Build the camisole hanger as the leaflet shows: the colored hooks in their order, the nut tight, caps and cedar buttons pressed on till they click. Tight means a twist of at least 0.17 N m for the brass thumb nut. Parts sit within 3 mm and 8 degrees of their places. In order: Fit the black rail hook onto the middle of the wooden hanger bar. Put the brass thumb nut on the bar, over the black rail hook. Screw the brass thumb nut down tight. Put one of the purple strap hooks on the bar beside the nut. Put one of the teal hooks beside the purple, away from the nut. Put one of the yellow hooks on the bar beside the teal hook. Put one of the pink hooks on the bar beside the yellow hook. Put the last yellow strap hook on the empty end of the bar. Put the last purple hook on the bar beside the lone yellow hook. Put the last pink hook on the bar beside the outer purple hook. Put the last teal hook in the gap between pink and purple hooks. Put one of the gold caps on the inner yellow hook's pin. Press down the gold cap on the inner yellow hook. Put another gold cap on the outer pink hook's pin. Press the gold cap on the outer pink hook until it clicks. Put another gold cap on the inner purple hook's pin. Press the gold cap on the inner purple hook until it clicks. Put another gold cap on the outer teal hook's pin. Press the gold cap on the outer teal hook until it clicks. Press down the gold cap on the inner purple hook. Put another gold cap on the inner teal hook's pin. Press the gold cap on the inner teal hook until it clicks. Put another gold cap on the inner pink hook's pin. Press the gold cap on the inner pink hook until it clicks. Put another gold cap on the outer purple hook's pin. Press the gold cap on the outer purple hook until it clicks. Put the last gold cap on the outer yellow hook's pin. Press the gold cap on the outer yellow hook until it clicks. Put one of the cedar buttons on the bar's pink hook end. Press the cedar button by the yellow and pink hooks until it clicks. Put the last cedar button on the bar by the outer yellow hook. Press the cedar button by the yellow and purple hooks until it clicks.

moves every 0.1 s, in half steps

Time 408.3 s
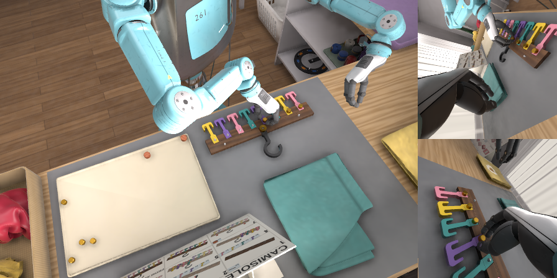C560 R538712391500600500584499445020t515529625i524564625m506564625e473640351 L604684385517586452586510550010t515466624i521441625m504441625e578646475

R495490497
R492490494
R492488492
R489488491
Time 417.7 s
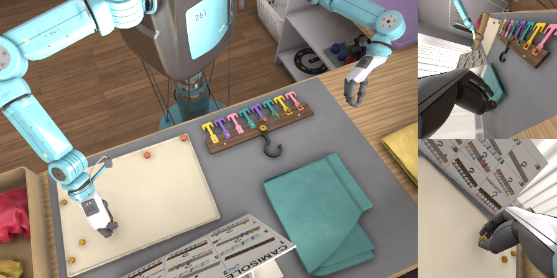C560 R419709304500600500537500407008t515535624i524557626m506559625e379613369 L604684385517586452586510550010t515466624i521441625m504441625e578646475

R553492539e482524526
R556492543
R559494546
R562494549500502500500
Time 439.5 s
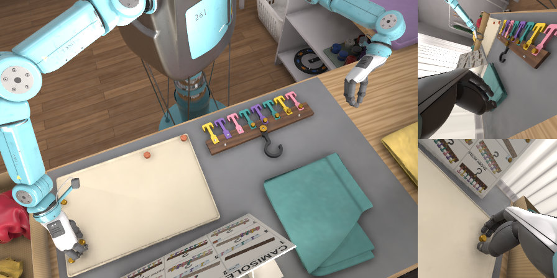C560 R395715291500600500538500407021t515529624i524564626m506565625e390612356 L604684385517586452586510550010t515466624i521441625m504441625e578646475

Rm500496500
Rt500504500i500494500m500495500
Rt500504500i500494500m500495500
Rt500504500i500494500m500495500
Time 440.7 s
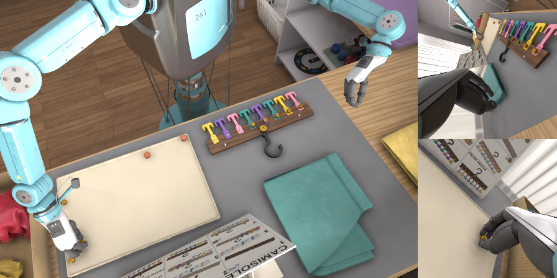C560 R395715291500600500538500407007t515536624i524556625m506559625e390612356 L604684385517586452586510550010t515466624i521441625m504441625e578646475

R501494502t501509497
R503494503t501508497i498495498m500495498
R505494503t501508498
R507492504i499496499m499496498
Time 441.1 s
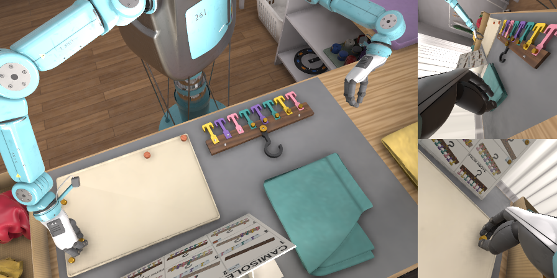C560 R396714291500600500538500407008t515534624i524556625m506558625e389611357 L604684385517586452586510550010t515466624i521441625m504441625e578646475

R512492507t501508498
R513492511
R516492514m500497499
R521492515
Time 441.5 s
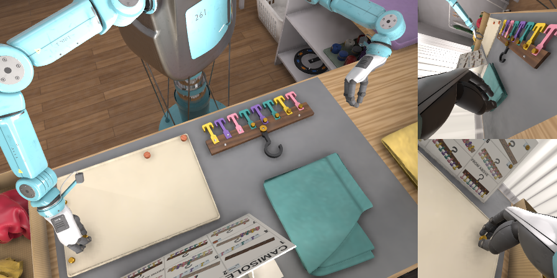C560 R399712294500600500538500407008t515535624i524556626m506558625e388608359 L604684385517586452586510550010t515466624i521441625m504441625e578646475

R524490518t501507498
R527490523
R532490526
R540492530
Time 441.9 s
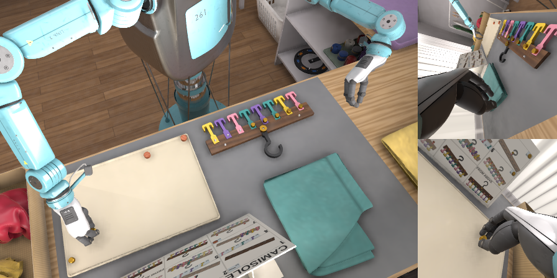C560 R406710298500600499538499407008t515535624i524556626m506559625e383607364 L604684385517586452586511550010t515466624i521441625m504441625e578646475

R545492535
R550492538
R554492539
R557492540
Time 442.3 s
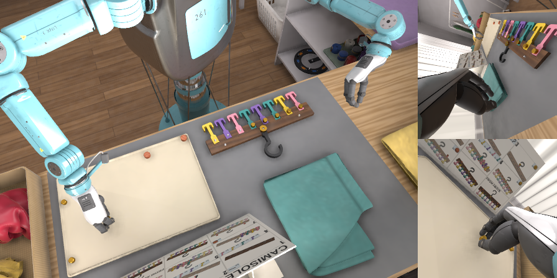C560 R416708307500600499538499407008t515535624i524556626m506559625e376613373 L604684385517586452586511550010t515466624i521441625m504441625e578646475

R560494545502502499500
R565494548502504499500
R568492551
R569492555500504500500
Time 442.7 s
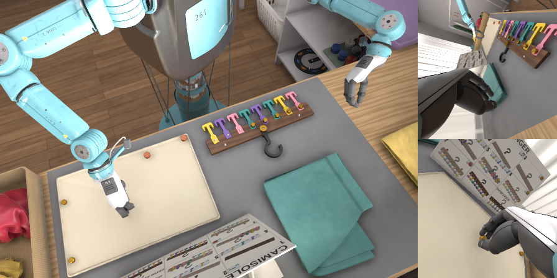C560 R431707317500600500535500407008t515535624i524556626m506559625e374618378 L604684385517586452586510550010t515466624i521441625m504441625e578646475

R574494556500506500500
R578494557500506500500e518504468
R581494560502504499500e535482438
R582496562502504499500e552474419
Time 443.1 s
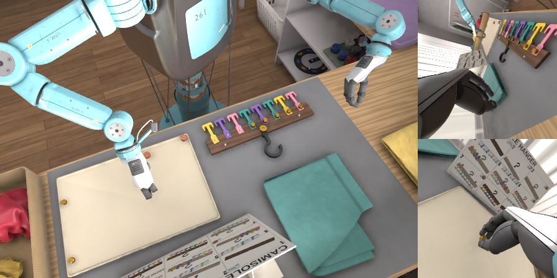C560 R447705330500600500532500405008t515535624i524556626m506559625e378620372 L604684385517586452586510550010t515466624i521441625m504441625e578646475

R582498564500506500500e574478409 Le503498503
R584498564500506500500
R584498562502506499500
R584500562502506499500e617514421
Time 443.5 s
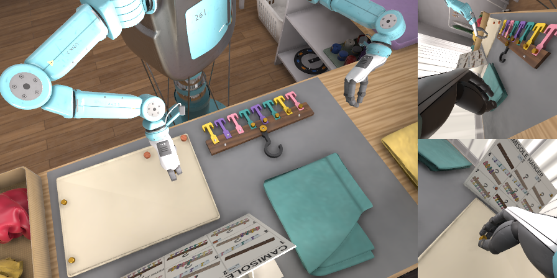C560 R465705343500600500527500404008t515535624i524556626m506559625e396617352 L604684385517586452586510550010t515466624i521441625m504441625e578645475

R582502562500506500500
R580502563502506499500
R577500559500506500500
R574502558500506500500
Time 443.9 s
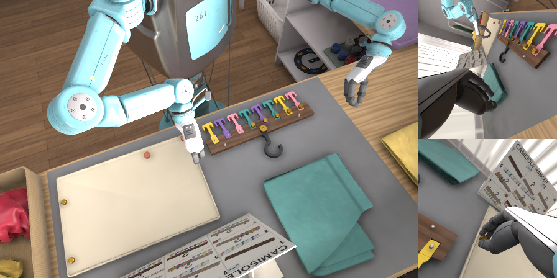C560 R480705354500600500523500403008t515535624i524556626m506559625e423623340 L604684385517586452586510550010t515466624i521441625m504441625e579646475

R571504555500504500500
R568504550500504500500
R563504547500506500500
R560504543500506500500
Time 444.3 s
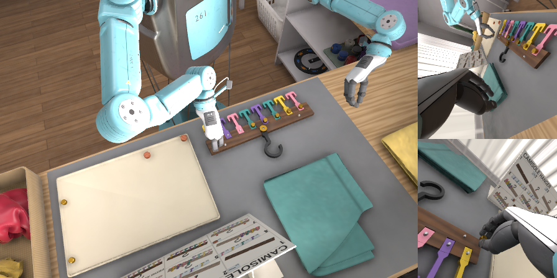C560 R497706366500600500519500402008t515535624i524556626m506559625e446630339 L604684385517586452586510550010t515466624i521441625m504441625e579646475

R555504541500506500500
R550504538e569518522
R545504533500504500500
R540506530500506500500
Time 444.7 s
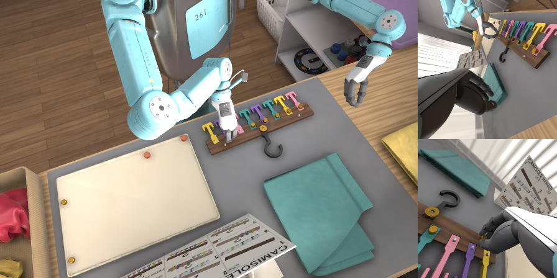C560 R507707374500600500515500401008t515535624i524556626m506559625e461635344 L604684385517586452586510550010t515466624i521441625m504441625e578645475

R535508528502506499500
R532506524502506499500
R526506520500506500500
R521508517500506500500
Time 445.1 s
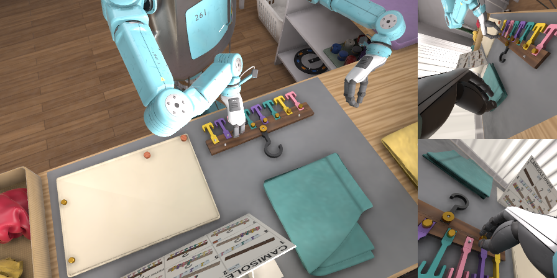C560 R513708379500600500510500401008t515535624i524556626m506559625e469639348 L604684385517586452586510550010t515466624i521441625m504441625e578645475

R518508514500504500500
R515506510500504500500e522504512
R511506509
R508506508499502498500
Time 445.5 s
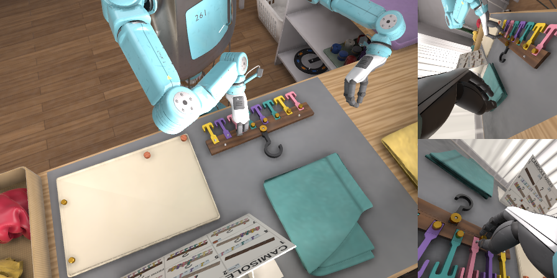C560 R516710381500600500508500400008t515535624i524556626m506559625e473641351 L604684385517586452586510550010t515466624i521441625m504441625e578646475

R505506505
R505504503500502500500
R502504501
R502504499
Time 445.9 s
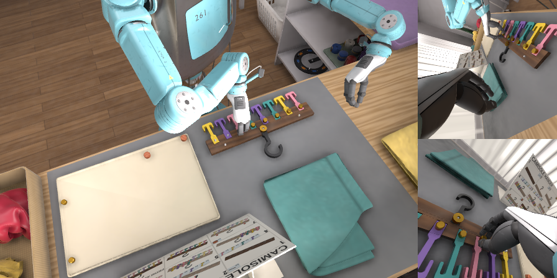C560 R517711382500600500507500400008t515535624i524556626m506559625e474642352 L604684385517586452586510550010t515466624i521441625m504441625e578646475

hold
hold
hold
R498504501
R498506501
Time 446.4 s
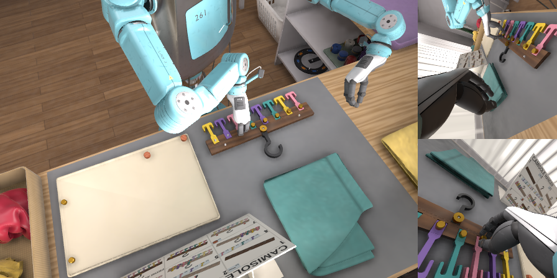C560 R517712382500600500507500400008t515535624i524556626m506559625e474642352 L604684385517586452586510550010t515466624i521441625m504441625e578646475

R498508501
R501506502
R501506502
R500506500t500506498m500496498
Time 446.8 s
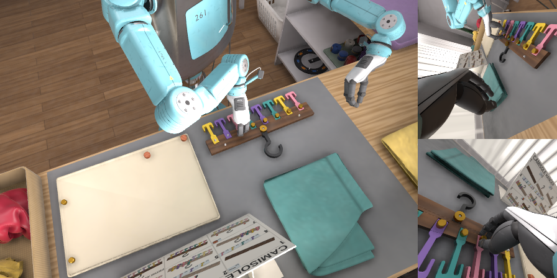C560 R517713382500600500507500400008t515535624i524556626m506558625e474643352 L604684385517586452586510550010t515466624i521441625m504441625e578646475

hold
hold
hold
Rt500504499i499498499m500498499
Rt500501500i500501500m500500501
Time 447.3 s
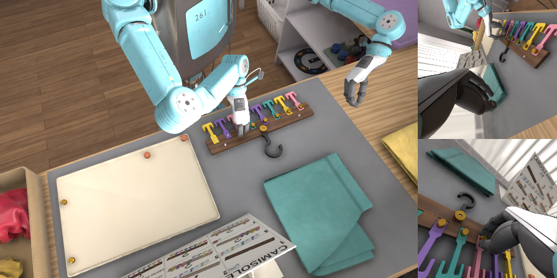C560 R517713382500600500507500400008t515534624i524556625m506558625e474643352 L604684385517586452586510550010t515466624i521441625m504441625e578646475

Rt500499500m500501500
Rt500498500i500502500m500502500
Rt500498500i500502500m500503499
Rt500498500i500502500
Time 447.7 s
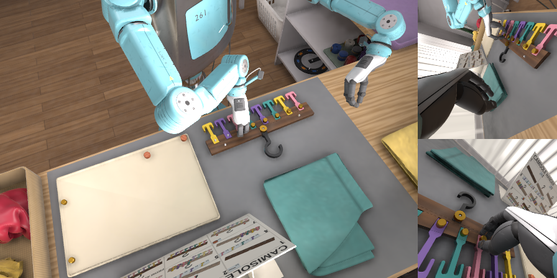C560 R517713382500600500507500400012t514532624i524558625m506560625e474643352 L604684385517586452586510550010t515466624i521441625m504441625e578646475

Rm500501500
Rt501500500i500504500
R500496500m500500501
R498490501
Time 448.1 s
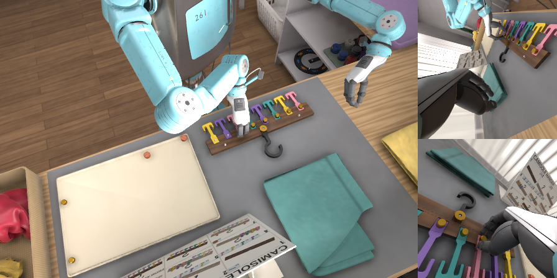C560 R517713382500600500507500400015t515531624i524561626m506561625e474643352 L604684385517586452586510550010t515466624i521441625m504441625e578646475

R498486501m501501500
R498486501
R500488500
hold
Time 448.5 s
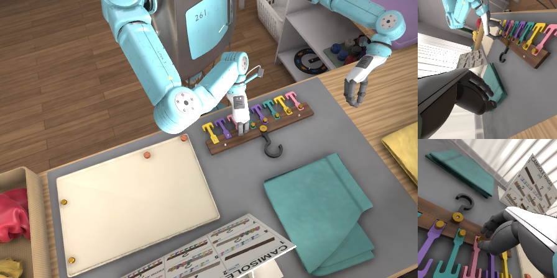C560 R517710382500600500507500400016t515531624i524563626m507562625e473642352 L604684385517586452586510550010t515466624i521441625m504441625e578646475

hold
Rt500503500i500497500m500498500
Rt500505500i500494500m500495500
hold
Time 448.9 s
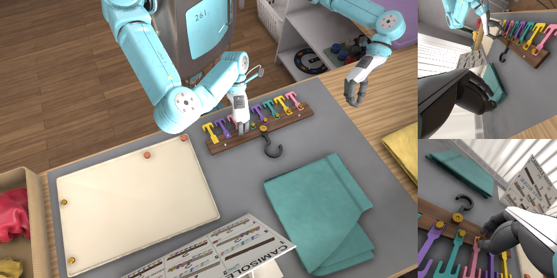C560 R517710382500600500507500400012t515534624i524560626m507560625e473642352 L604684385517586452586510550010t515466624i521441625m504441625e578646475

Rt500504500i500494500m500495500
Rt500504500i500494500m500495500
Rt500504500i500494500m500495500
Rt500504500m500495500
